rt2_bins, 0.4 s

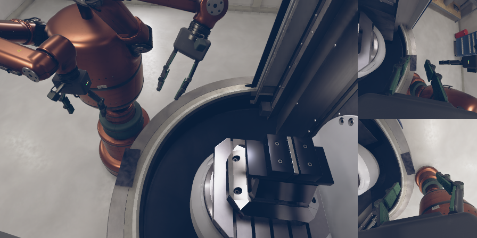R 439 106 1143, 0 -1 -100, 0 -100 1, 113. L 425 418 1285, 46 -39 -80, -22 -92 32, 50. Camera 928 497 1801, -60 -6 -80, -11 99 1

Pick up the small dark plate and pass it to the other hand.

0 131 145 54 128 128 128 46 157 133 91 103 92 123 163
